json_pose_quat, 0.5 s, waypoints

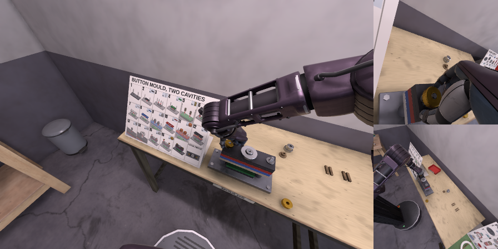R 460 20 149, 0 0 -100, 73 -68 0, 27, tips 12 12 104, 13 67 106, 5 36 62, -9 34 55, -17 33 50. Base. Camera 124 34 559, 63 30 -72, 43 -90 0
{"arm": {"position": [0.460, 0.020, 0.149], "rotation": [0.000, -0.917, -0.399, -0.001], "gripper": 0.027, "thumb": [0.012, 0.012, 0.104], "index": [0.013, 0.067, 0.106], "middle": [0.005, 0.036, 0.062], "ring": [-0.009, 0.034, 0.055], "little": [-0.017, 0.033, 0.050]}, "base": [0.000, 0.000, 0.000]}

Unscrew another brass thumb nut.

{"arm": {"position": [0.460, 0.019, 0.149], "rotation": [0.001, -0.946, -0.325, -0.001], "gripper": 0.020, "thumb": [0.012, 0.017, 0.104], "index": [0.013, 0.062, 0.105]}}
